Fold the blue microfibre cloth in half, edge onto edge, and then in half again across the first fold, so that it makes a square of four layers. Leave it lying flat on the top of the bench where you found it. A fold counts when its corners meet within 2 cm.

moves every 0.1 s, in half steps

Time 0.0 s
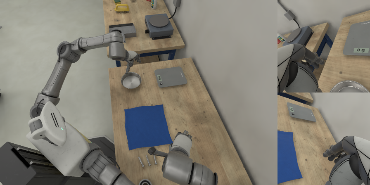C559 R541669284500600500558500582104t509490633i525612635m507613635r489613631e532686213 L492680411500600500442500418104t509510633i525388635m506387635r489387631e397652415

R497498500 L497498500
R497496500 L497496500
R496490499e500492500 L496490499e503494500
R496482499e500484500 L496482499e503486500
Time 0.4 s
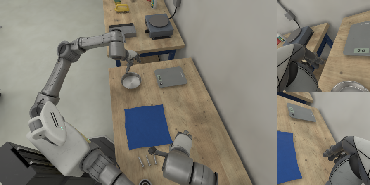C559 R541667285500600500558500582104t509490633i525612635m507613635r489613631e532685213 L492679411500600500442500418104t509510633i525388635m506387635r489387631e397652415

R496474499e500478500 L496474499e503478500
R497468500e500470500 L497468500e504470498
R497460500e500462500 L499460499e504464498
R496452499e500456500 L499454499e504460498
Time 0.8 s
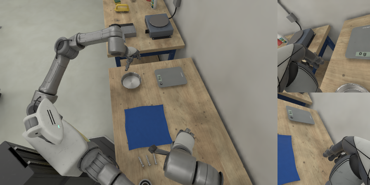C559 R541660285500600500558500582104t509490633i525612635m507613635r489613631e532678213 L493671411500600500442500418104t509510633i525388635m506387635r489387631e397645415

R496446499e499452501 L496448499e504456498
R497448500e499450501 L496448499e503454497
R497454500e500458500 L497454500e504458498
R497456497e500460500 L497456500e504460498
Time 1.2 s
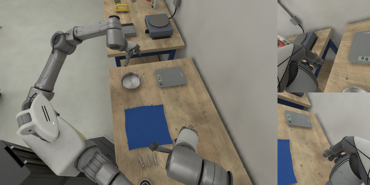C559 R541649285500600500558500582104t509490633i525612635m507613635r489613631e531668214 L492661411500600500442500418104t509510633i525388635m506387635r489387631e397635414

R497458497e500462500 L497458500e503462500
R496458499e500460500 L496458499e503462500
R496456502e500458500 L496456499e504462498
R497458500e500460500 L496458499e504462498
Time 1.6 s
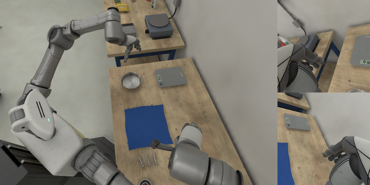C559 R541640285500600500558500582104t509490633i525612635m507613635r489613631e531659214 L492652411500600500442500418104t509510633i525388635m506387635r489387631e397626414

R496460499e500462500 L497460500e504462498
R496460499e500464500 L497462500e503464500
R497460500e500462500 L496460499e506464500
R497460500e500462500 L496460499e504462501
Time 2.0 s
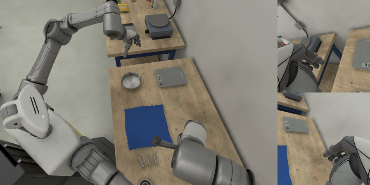C559 R541632285500600500558500582104t509490633i525612635m507613635r489613631e531651214 L492644411500600500442500418104t509510633i525388635m506387635r489387631e397618414

R496456499e500458500 L496456499e504458498
R496456499e500460500 L497458500e504460498
R496458499e500460500 L497458500e506462500
R496456499e500458500 L496456499e506460500
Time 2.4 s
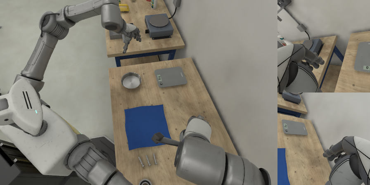C559 R541623284500600500558500582104t509490633i525612635m507613635r489613631e531642214 L492635411500600500442500418104t509510633i525388635m506387635r489387631e397609414

R497454500e500456500 L496454499e504458498
R497456500e500458500 L496456499e504460498
R496456499e500458500 L496456499e504460498
R496458499e500462500 L497458500e506462500
